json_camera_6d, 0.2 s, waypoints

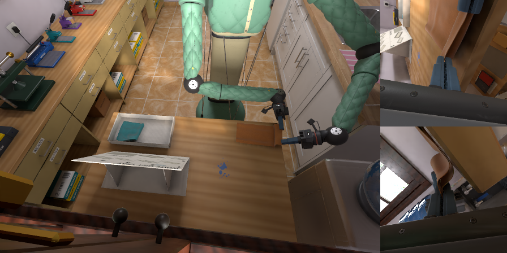R 493 6 942, -10 90 -43, 52 41 75, 2. L 477 78 889, -85 18 49, 51 50 70, 2. Base. Camera 868, -5 -53 -85
{"right": {"position": [0.493, 0.006, 0.942], "rotation": [-0.848, 0.145, 0.510, 0.520, 0.415, 0.747], "gripper": 0.002}, "left": {"position": [0.477, 0.078, 0.889], "rotation": [0.118, -0.849, 0.515, 0.508, 0.497, 0.703], "gripper": 0.002}, "base": [0.000, 0.000, 0.000]}

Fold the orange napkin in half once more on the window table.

{"right": {"position": [0.487, 0.001, 0.937], "rotation": [-0.776, 0.197, 0.599, 0.621, 0.403, 0.672], "gripper": 0.000}, "left": {"position": [0.470, 0.074, 0.884], "rotation": [0.118, -0.848, 0.516, 0.591, 0.478, 0.650], "gripper": 0.000}, "base": [0.000, 0.000, 0.000]}
